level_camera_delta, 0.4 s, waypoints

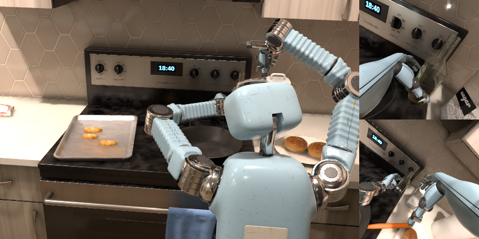R 322 417 1452, 0 100 0, 9 0 100, 108, tips 16 23 126, 25 155 127, 7 155 127, -11 156 122, -28 156 103. L 261 627 1678, 83 44 35, 39 0 -92, 100, tips 16 -30 127, 25 -147 127, 6 -147 127, -11 -148 122, -28 -147 107. Camera 707, 1 39 92, 100 -3 0

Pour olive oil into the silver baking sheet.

R500500500500500500500 L536519515500500500487t500494499i500508500m500508500r500508500l500507500
